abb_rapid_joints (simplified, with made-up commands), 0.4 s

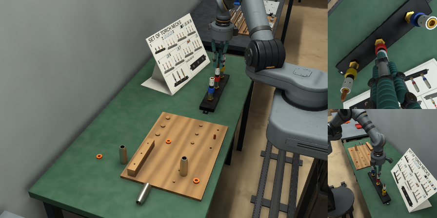R joints 13 46 45 87 -15 55 105, 429 -402 159, 0 0 -100, -3 100 0, 18. Torso joints 873. Base. Camera 168 997 892, 29 -76 -58, -93 -36 0
MoveAbsJ [13.0,46.5,45.5,87.2,-14.7,55.0,104.5], v10, fine, tool0;
g_MoveTo 17.8;
Set_torso [872.6];
Set_base [0.0,0.0,0.0];

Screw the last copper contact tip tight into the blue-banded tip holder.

MoveAbsJ [15.7,43.2,38.0,84.9,-18.3,66.9,100.9], v200, fine, tool0;
g_MoveTo 23.9;
Set_base [0.0,0.1,0.0];
